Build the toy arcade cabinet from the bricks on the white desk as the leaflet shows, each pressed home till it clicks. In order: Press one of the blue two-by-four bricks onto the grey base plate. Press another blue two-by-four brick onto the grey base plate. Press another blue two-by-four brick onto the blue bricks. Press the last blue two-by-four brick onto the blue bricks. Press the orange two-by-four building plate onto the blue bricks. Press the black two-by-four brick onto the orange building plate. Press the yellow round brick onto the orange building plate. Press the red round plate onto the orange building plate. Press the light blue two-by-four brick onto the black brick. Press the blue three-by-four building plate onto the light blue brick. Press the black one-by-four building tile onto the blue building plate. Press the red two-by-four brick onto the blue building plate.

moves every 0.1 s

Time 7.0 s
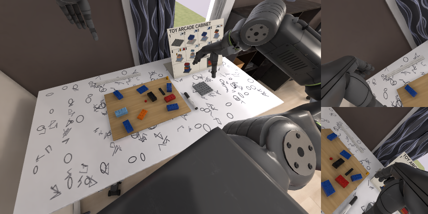C555 R543572348500600500445500583081t513490603i518589604m503589605r489590602l476588586e614558293 L447540351500600500555500417081t513510603i518411604m503410605r489410602l476412586e425507264 E467555

R500499499 L500499498
hold
Ri501500500r500491501l500498501
Rm501500500r500464495l502480506
Ri502500500m502500500r502447472l505455497
Rr502458456l506449473
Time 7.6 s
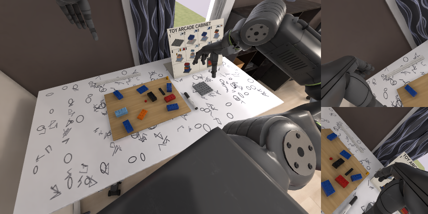C555 R543572349500600500445500583081t513490603i519589604m504589605r490551595l478564591e614558293 L447540351500600500555500417081t513510603i518411604m503410605r489410602l476412586e425507264 E467555

Rr502482464l503470461
Rl502491469
Rl500500489
Rr500500496l500500496
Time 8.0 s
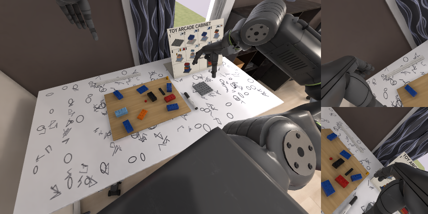C555 R543572349500600500445500583081t513489603i520589604m505589605r491533559l482532552e614558293 L447540351500600500555500417081t513510603i518411604m503410605r489410602l476412586e425507264 E467555

Rr500500498l500500498
R498501498r500500498
R497503499500501501500
R495505500499501501500e498504504
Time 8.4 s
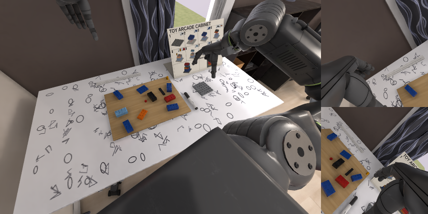C555 R542572349500600500445500583081t513489603i520589604m505589605r492533556l482532550e614558293 L447540351500600500555500417081t513510603i518411604m503410605r489410602l476412586e425507264 E467555

R493508501498502502500r500501499
R490510501497502503500e496509508
R488513501497502503500e495511509
R485515501497502503500e493513511
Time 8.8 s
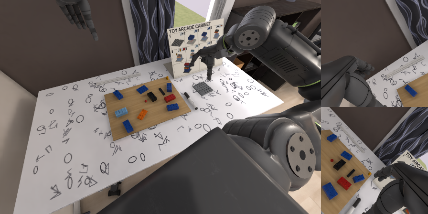C555 R539576349497600497447501585081t513489603i520589604m505589605r492534555l482532550e613561295 L447540351500600500555500417081t513510603i518411604m503410605r489410602l476412586e425507264 E467555

R483517502497502503500e493512512
R480519501497503504500e492512513
R477521501496503504500e491512515
R475521500496503503500e489512517
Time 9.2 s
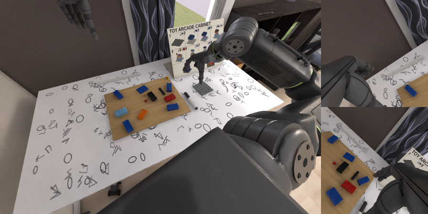C555 R533582350493599492449503586081t513489603i520589604m505589605r492534555l482532550e610564300 L447539351500600500555500417081t513510603i518411604m503410605r489410602l476412586e425507264 E467555

R473521500497502503500e488510518
R472522499497502502500e487509518
R471522497497502502500e487507519
R471522496498503501500e486505519
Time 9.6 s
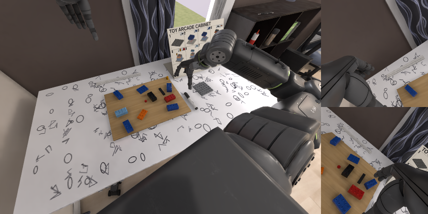C555 R524590350491599488451506587081t513489603i520589604m505589605r492534555l482532550e606568306 L448540351500600500555500417081t513510603i518411604m503410605r489410602l476412586e425507264 E467555

R472522496e486504519
R474522496500503500500e486502519
R476522495500503499500e487500518
R479522495500503498500e487498517
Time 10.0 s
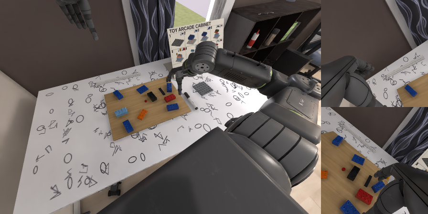C555 R515597349491599487454507589081t513489603i520589604m505589605r492534555l482532550e601568312 L448539351500600500555500417081t513510603i518411604m503410605r489410602l476412586e425507264 E467555

R482521495501503498500e488495516
R486521496502503497500e490492515
R490520496502504497500e492490513
R494519497503504497500e493489511
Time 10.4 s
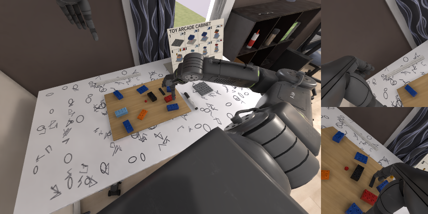C555 R510605348494599489458507591081t513489603i520589604m505589605r492534555l482532550e597566317 L448540351500600500555500417081t513510603i518411604m503410605r489410602l476412586e425507264 E467555

R498519498503505497500e495488509
R502518499503505497500e496488507
R505517499503505497500e497488506
R506516499503505497500e498489505
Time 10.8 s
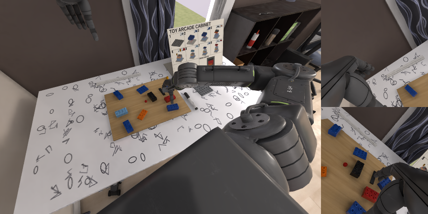C555 R510611348496600493463505593081t513489603i520589604m505589605r492534555l482532550e596562320 L448540351500600500555500417081t513510603i518411604m503410605r489410602l476412586e425507264 E467555

R508515499503505498500
R509514500503505498500e500491502
R510513500503505498500
R510511500503505498500e500493501
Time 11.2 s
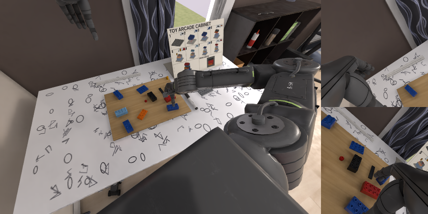C555 R513616349498600497469502595081t513489603i520589604m505589605r492534555l482532550e596559321 L448539351500600500555500417081t513510603i518411604m503410605r489410602l476412586e425507264 E467555

R510510499502505498500
R509508499502504499500e501492501
R508507499501503499500
R507505500501502500500
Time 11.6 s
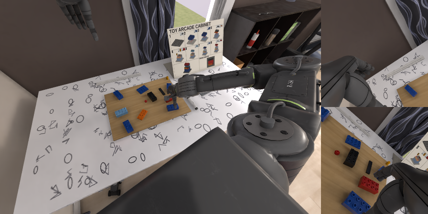C555 R516619349500600499474501597081t513489603i520589604m505589605r492534555l482532550e596557321 L448540351500600500555500417081t513510603i518411604m503410605r489410602l476412586e425507264 E467555

R505504499501502500500
R504502499
hold
R501500499
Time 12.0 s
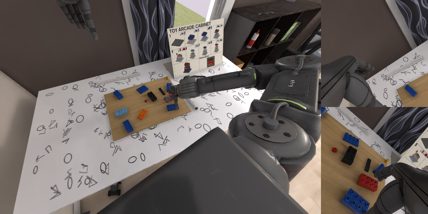C555 R518620349500600500476500597081t513489603i520589604m505589605r492534555l482532550e597556320 L448539351500600500555500417081t513510603i518411604m503410605r489410602l476412586e425507264 E467555

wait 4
R499498498
hold
hold
hold
R500501499t500503501i500495501m500497500
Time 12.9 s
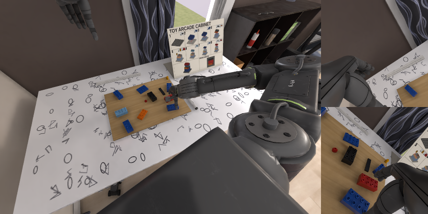C555 R518620349500600500476500597081t513489603i520589604m505589605r492534555l482532550e597556320 L448539351500600500555500417081t513510603i518411604m503410605r489410602l476412586e425507264 E467555

R500503499t500508501i500489501m500492500
R500506498t500512501i500486501m500488500
R500509498t500512500i500489500m500488500
R500512499t500511500i500491500m500488500
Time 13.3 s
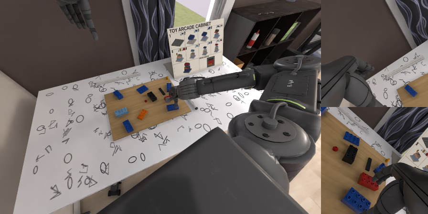C555 R518622349500600500475500597062t513501605i520574606m505577605r492534555l482532550e597557320 L448539351500600500555500417081t513510603i518411604m503410605r489410602l476412586e425507264 E467555

R500514500t500505500i500496500m500495500
R499516499t500505500i500497500m500495500e494502506
R499516498t500511499i500496499m500496499l500501499
R499517498t500502500i500499500m500498500l500501500
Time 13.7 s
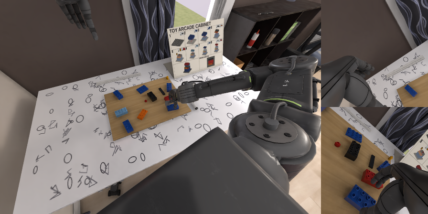C555 R517627349500600500476500597046t513510604i520568605m505569605r492534555l482533550e595558322 L448539351500600500555500417081t513510603i518411604m503410605r489410602l476412586e425507264 E467555

R500517498t500499500
R500515498
R500512499
R500509499
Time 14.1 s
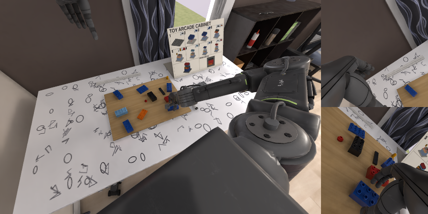C555 R517633349500600500476500597047t513510604i520569606m505569605r492534555l482533550e594559323 L448539351500600500555500417081t513510603i518411604m503410605r489410602l476412586e425507264 E467555

R500507499
hold
hold
hold
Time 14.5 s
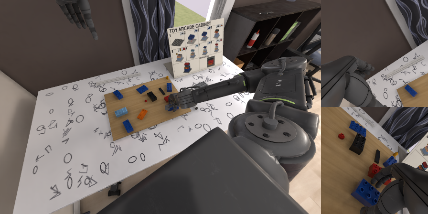C555 R518635349500600500475500597047t513510604i520569606m505569605r492534555l482533550e593560323 L448539351500600500555500417081t513510603i518411604m503410605r489410602l476412586e425507264 E467555

hold
R499501499
R499503500
hold
hold
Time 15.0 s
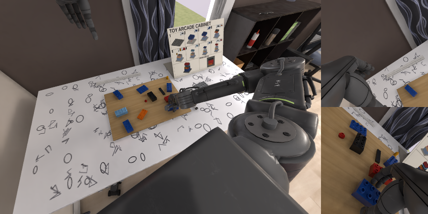C555 R517636349500600500475500597047t513510604i520569606m505569605r492534555l482533550e593560323 L448539351500600500555500417081t513510603i518411604m503410605r489410602l476412586e425507264 E467555

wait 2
Rt500505500i500495500m500495500
hold
Rt500505500i500495500m500495500
Rt500504500i500494500m500495500
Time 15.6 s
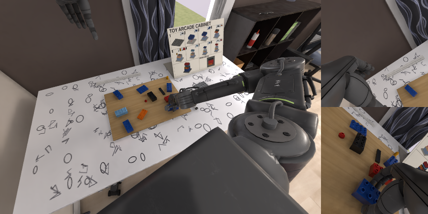C555 R517636349500600500475500597038t513514604i520564606m505565605r492534555l482533550e593560323 L448539351500600500555500417081t513510603i518411604m503410605r489410602l476412586e425507264 E467555

Rt500504500i500494500m500495500
Rt500504500i500494500m500495500
Rt500504500i500494500m500495500
Rt500499500i500499500m500495500
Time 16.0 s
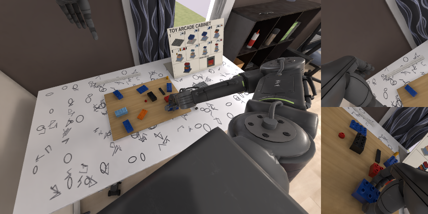C555 R517636349500600500475500597029t513517605i520558606m505559605r492534555l482533550e593560323 L448539351500600500555500417081t513510603i518411604m503410605r489410602l476412586e425507264 E467555

Rt500508499i499495499m500497499
Rt502525493i498488496m500491496r500500498l501500498
Rt504539484i498481493m499484492
Rt505541480i498478491m499481491r500500498l501500498
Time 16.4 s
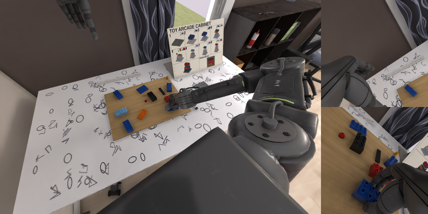C555 R517636349500600500476500597026t512519604i520557605m505557605r492534554l482533549e593560323 L448539351500600500555500417081t513510603i518411604m503410605r489410602l476412586e425507264 E467555

Rt505541480i497477491m499480491r500500498l500500498
Rr500500498
Rr500500498l500500498
R500495498r500500498
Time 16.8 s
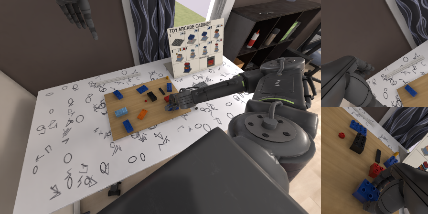C555 R517636349500600500475500597025t512519604i517557605m503557605r492534552l482533546e593560323 L448539351500600500555500417081t513510603i518411604m503410605r489410602l476412586e425507264 E467555

R500490498
R502482499r500500498l500501498
R506476502
R516474510500499500500
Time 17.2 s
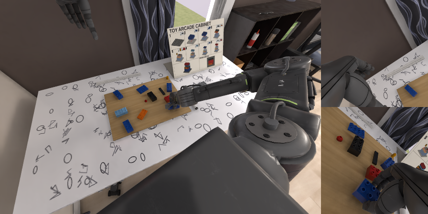C555 R518631349500600500476500597025t513519604i517557605m503556605r492534549l482534544e595558322 L448539351500600500555500417081t513510603i518411604m503410605r489410602l476412586e425507264 E467555

R527476519500497500500t504540480r500501498l500501498
R538484527500495500500
R544492532500494500500
R548497533500493500500
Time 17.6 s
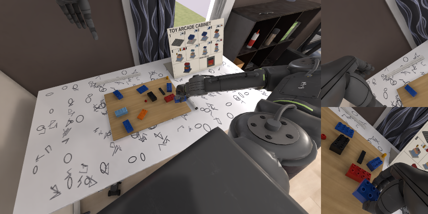C555 R529625357500600499471501596025t513519604i517557605m503556605r492535547l482535543e603553313 L448539351500600500555500417081t513510603i518411604m503410605r489410602l476412586e425507264 E467555

R550499534500492500500t503540480r500501499
R552499533500492501500
R553498532500492501500
R551496532500492501500
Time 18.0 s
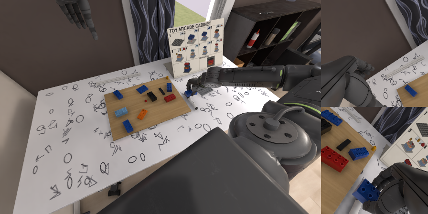C555 R543625367499600498463501593025t513519604i517557605m503556605r492536547l482535542e609549305 L447539351500600500555500417081t513510603i518411604m503410605r489410602l476412586e425507264 E467555

R548496532501493500500
R544496532501494500500
R542498529501495500500t502540480
R538501525
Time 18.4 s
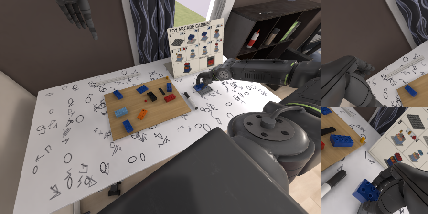C555 R561625379499600498455501589025t512519604i517557605m503557605r492536547l482535542e609547304 L447539351500600500555500417081t513510603i518411604m503410605r489410602l476412586e425507264 E467555

R534505521501498500500
R526510516
R519515511
R510517505
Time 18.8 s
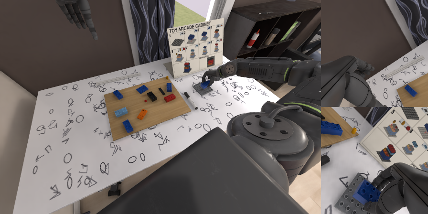C555 R570628386498600499454500589025t510519604i517557605m503557605r492536547l482535542e608548306 L447539351500600500555500417081t513510603i518411604m503410605r489410602l476412586e424507264 E467555

R506517501500500499500
R502514499
R500510498
hold
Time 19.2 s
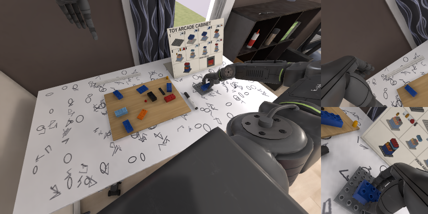C555 R572633386499600498453501589025t509519604i517557605m503557605r492536547l482535542e607550308 L447539351500600500555500417081t513510603i518411604m503410605r489410602l476412586e424507264 E467555

R499501499
hold
hold
hold
R498500498501499501500
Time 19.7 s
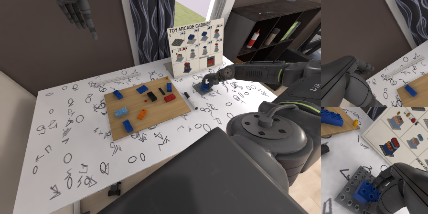C555 R572634386499600498454501589025t509519604i517557605m503557605r492536547l482535542e607550308 L447539351500600500555500417081t513510603i518411604m503410605r489410602l476412586e425507264 E467555

R497501498502498502500
R496502498
R497502498
hold
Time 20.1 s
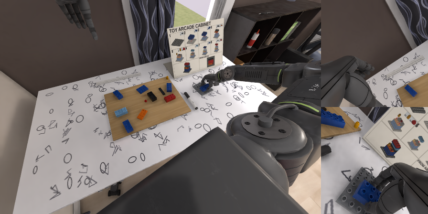C555 R571635386497600500452499588025t509519604i517557605m503557605r492536547l482535542e607550308 L447539351500600500555500417081t513510603i518411604m503410605r489410602l476412586e425507264 E467555

hold
R499499499
R499499499
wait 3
R499500498499501500500
R500502498
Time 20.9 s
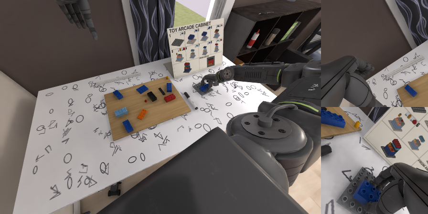C555 R571635386497600500452499588025t509519604i517557605m503557605r492536547l482535542e607551308 L447539351500600500555500417081t513510603i518411604m503410605r489410602l476412586e425507264 E467555

R500503498
R500503498
R500504498
R499505498t507540481
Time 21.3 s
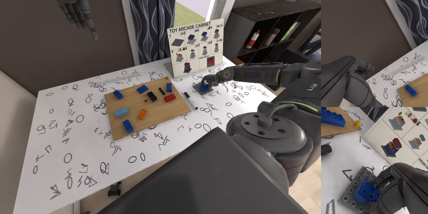C555 R571636386497600499453499588025t509519604i517557605m503557605r492536547l482535542e606551309 L447539351500600500555500417081t513510603i518411604m503410605r489410602l476412586e425507264 E467555

R499505498
R499505498
hold
R499505498
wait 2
R499506498
R499507498
R499508498
R499509498
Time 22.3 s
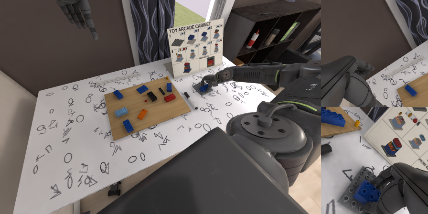C555 R571636387497600500453499588025t509519604i517556605m503557605r492536547l482535542e606551310 L447539351500600500555500417081t513510603i518411604m503410605r489410602l476412586e425507265 E467555

Rt508541480
hold
L500500500
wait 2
R499509498
R499510498
hold
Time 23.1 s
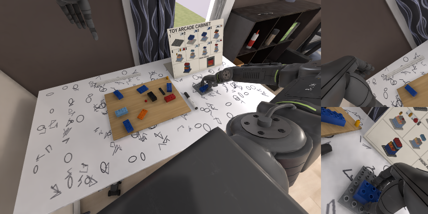C555 R571636387497600500453499588025t509519604i517556605m503556605r492536547l482535542e606551311 L447539351500600500555500417081t513510603i518411604m503410605r489410602l476412586e425507265 E467555

R499511498
R499512498
hold
R499513498
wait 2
R499509498
R500505498
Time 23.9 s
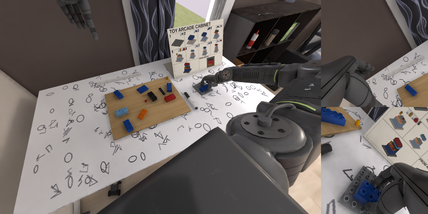C554 R571636388497600500453499588025t509519604i517556605m503556604r492536547l482535542e606552311 L447539351500600500555500417081t513510603i518411604m503410605r489410602l476412586e425507266 E467555

R500502498
R500500498
R500499498
hold
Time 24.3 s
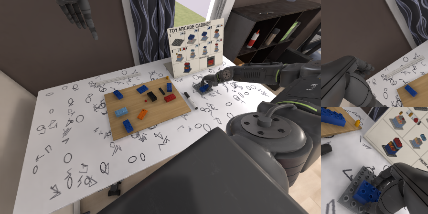C555 R571636386497600499453500588025t510519604i517556605m503557605r492536547l482535542e606551309 L447539351500600500555500417081t513510603i518411604m503410605r489410602l476412586e425507264 E467555

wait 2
Rt503523493i500488496m501490496
Rt500499500i500499500m500499500
R500499498i500501500m500501500
R500498498t500499500i500501500m500501500
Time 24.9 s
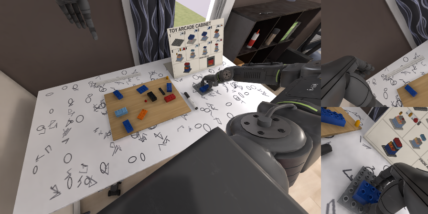C555 R571636386497600499453499588029t510516604i517557606m503558605r492536547l482535542e606551309 L447539351500600500555500417081t513510603i518411604m503410605r489410602l476412586e425507264 E467555

R500496498t500499500i500502500m500502500
R500495499t500498500i499502500m499502500
Rt502494500i500508500m500508500r500499501l500499503
R499497499t502496500i502506500m501507500r500499505
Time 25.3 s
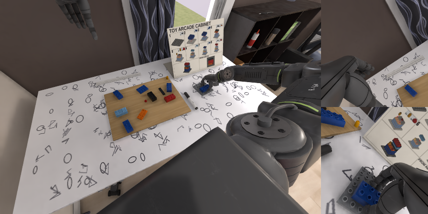C555 R571635386497600499453499588036t510513604i517561606m503562605r492535547l482535543e607550308 L447539351500600500555500417081t513510603i518411604m503410605r489410602l476412586e424507264 E467555

Rt502498500m502504500r500499504l501498505
Rt501501500i502501500r500499506l500499502
Rt501501500m501500500l500500501
Rt501501500i501501500m501500500r500500504l500500501
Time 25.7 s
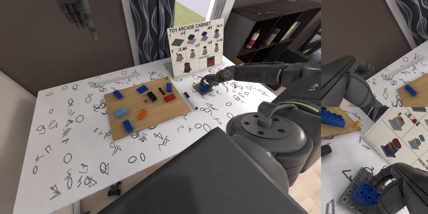C555 R571635386497600499453499588041t512512604i519565606m504566605r492534554l482533547e607550308 L447539351500600500555500417081t513510603i518411604m503410605r489410602l476412586e424507264 E467555

Rt501506500i501495500m501495500l501499503
hold
Ri500494500m500495500l500500502
Rt500504500i500494500m500495500
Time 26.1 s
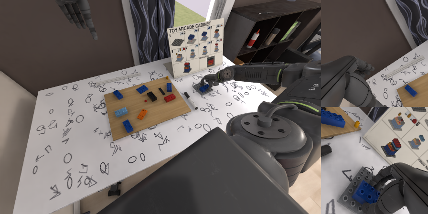C555 R571635386497600499453499588031t513517604i520560606m505561605r492534556l482532550e607550308 L447539351500600500555500417081t513510603i518411604m503410605r489410602l476412586e424507264 E467555

Rt500504500i500494500m500495500
Rt500499500i500499500m500498500
Rt501515497i499492498m500494498r500500499l500500499
Rt503531489i498485494m499487494r500500497l501500498
Rt505541480i497479491m499482491
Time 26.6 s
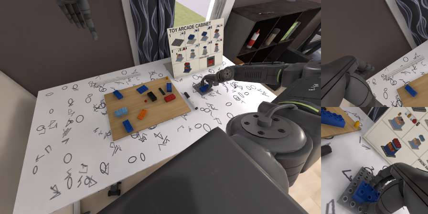C555 R571635386497600499453499588026t513519604i520557605m505558605r492534554l482533549e607550308 L447539351500600500555500417081t513510603i518411604m503410605r489410602l476412586e424507264 E467555

Rt505539481i497479492r500500498l501500498
Rt505540481i497478492m499481492r500500498l500500498
Rt505539481r500500498l500500498
Ri498477491r500500498l500500498
